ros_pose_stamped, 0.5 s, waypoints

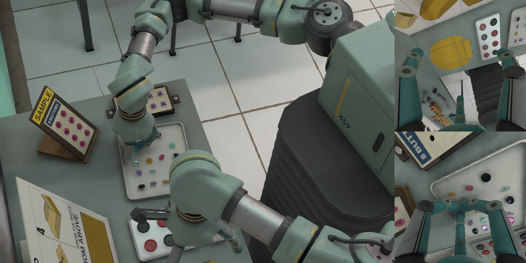R 471 -300 17, 0 0 -100, -32 95 0, 0, tips 0 -7 132, 6 4 133, -6 4 133. L 524 59 241, 0 0 -100, 0 -100 0, 142, tips 0 82 147, 71 -41 147, -71 -41 147. Base. Camera 781 456 1331, -29 -46 -84, -88 48 4
right_pose: {position: {x: 0.4705, y: -0.2999, z: 0.0171}, orientation: {x: 0.163, y: -0.987, z: 0.000, w: 0.000}}
right_gripper: {position: 0.0000}
right_thumb: {thumb_x: 0.0000, thumb_y: -0.0068, thumb_z: 0.1322}
right_index: {index_x: 0.0064, index_y: 0.0040, index_z: 0.1326}
right_middle: {middle_x: -0.0063, middle_y: 0.0038, middle_z: 0.1330}
left_pose: {position: {x: 0.5239, y: 0.0593, z: 0.2406}, orientation: {x: -1.000, y: 0.000, z: 0.001, w: 0.001}}
left_gripper: {position: 0.1421}
left_thumb: {thumb_x: 0.0000, thumb_y: 0.0820, thumb_z: 0.1466}
left_index: {index_x: 0.0711, index_y: -0.0410, index_z: 0.1465}
left_middle: {middle_x: -0.0711, middle_y: -0.0410, middle_z: 0.1465}
base: {forward: 0.0000, left: 0.0000, turn_left: 0.000}

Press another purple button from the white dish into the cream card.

right_pose: {position: {x: 0.4707, y: -0.3004, z: 0.0127}, orientation: {x: 0.163, y: -0.987, z: 0.000, w: 0.000}}
right_thumb: {thumb_x: 0.0000, thumb_y: -0.0039, thumb_z: 0.1304}
right_index: {index_x: 0.0011, index_y: 0.0009, index_z: 0.1288}
right_middle: {middle_x: -0.0010, middle_y: 0.0004, middle_z: 0.1289}
left_pose: {position: {x: 0.5241, y: 0.0593, z: 0.2405}, orientation: {x: -1.000, y: 0.000, z: 0.001, w: 0.001}}
base: {forward: 0.0000, left: 0.0002, turn_left: 0.000}
